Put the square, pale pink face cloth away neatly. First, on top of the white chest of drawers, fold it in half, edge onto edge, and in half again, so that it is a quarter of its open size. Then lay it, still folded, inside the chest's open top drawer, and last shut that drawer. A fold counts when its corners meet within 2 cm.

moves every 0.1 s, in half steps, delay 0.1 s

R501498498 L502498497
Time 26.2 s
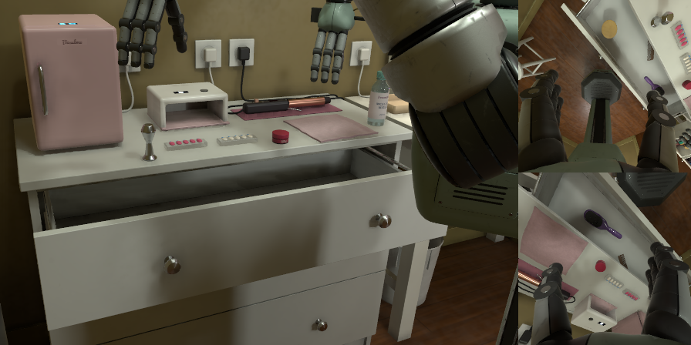C524 R543559539499600500467500406126t500425645i523574647m500574647r477574647e619476538 L461541465501600499533500594126t500576645i523426647m500426647r477426647e509472403

L502500497
R502500497
Re495494506 Le491494499
Re495488511 Le486488495
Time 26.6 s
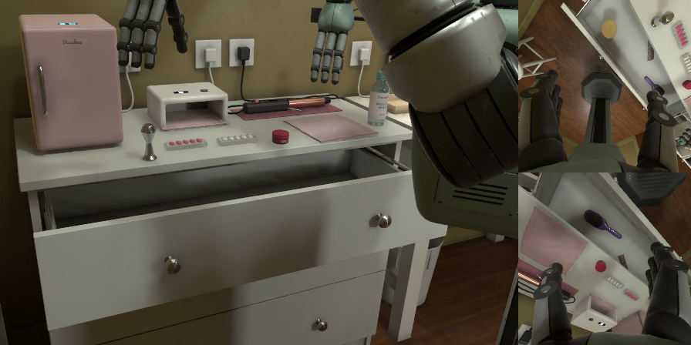C524 R543559539499600500467500406126t500425645i523574647m500574647r477574647e619476538 L462541465501600499533500594126t500576645i523426647m500426647r477426647e509471403

Re493486513 Le482488494
Re493486513 Le482488494
Re492484514 L500500497e480484493
Re491482516 Le480480493
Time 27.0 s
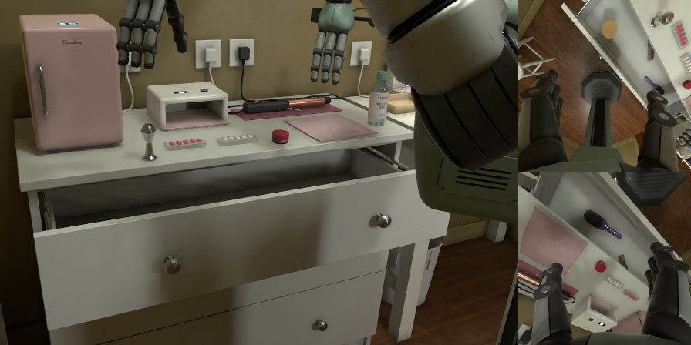C524 R543559539500600500467500406126t500425645i523574647m500574647r477574647e618472541 L461541465501600499533500594126t500576645i523426647m500426647r477426647e505468401

Re490480517 Le479478492
R502500497e489478519 Le477478494
R502500497e489476519 Le477478494
Re487476518 Le477478494
